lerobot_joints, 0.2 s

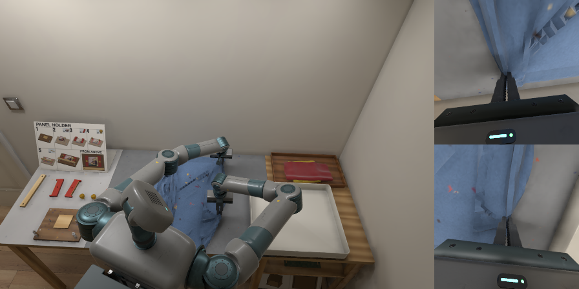R joints 85 21 -109 106 -101 71 -113, 532 -53 32, 0 0 -100, 35 -94 0, 5. L joints 77 0 -94 33 -112 67 -119, 864 78 33, 32 12 -94, -35 94 0, 5. Torso joints 737. Base. Camera -233 -348 1349, 66 27 -70, 40 -92 2
{"right_j1.pos": 85.3, "right_j2.pos": 21.4, "right_j3.pos": -109.3, "right_j4.pos": 105.9, "right_j5.pos": -100.7, "right_j6.pos": 71.3, "right_j7.pos": -113.4, "right_grip.pos": 4, "left_j1.pos": 77.3, "left_j2.pos": -0.3, "left_j3.pos": -93.9, "left_j4.pos": 33.2, "left_j5.pos": -111.8, "left_j6.pos": 66.5, "left_j7.pos": -119.3, "left_grip.pos": 4, "t1.pos": 737.3, "forward.pos": 0.0, "left.pos": 0.0, "turn_left.pos": 0.0}

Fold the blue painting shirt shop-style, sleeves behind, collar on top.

{"right_j1.pos": 85.3, "right_j2.pos": 21.3, "right_j3.pos": -109.3, "right_j4.pos": 105.9, "right_j5.pos": -100.7, "right_j6.pos": 71.4, "right_j7.pos": -113.4, "right_grip.pos": 0, "left_j1.pos": 77.3, "left_j2.pos": -0.5, "left_j3.pos": -93.9, "left_j4.pos": 32.9, "left_j5.pos": -111.8, "left_j6.pos": 66.4, "left_j7.pos": -119.4, "left_grip.pos": 3, "t1.pos": 737.3, "forward.pos": 0.1, "left.pos": -0.1, "turn_left.pos": 0.0}
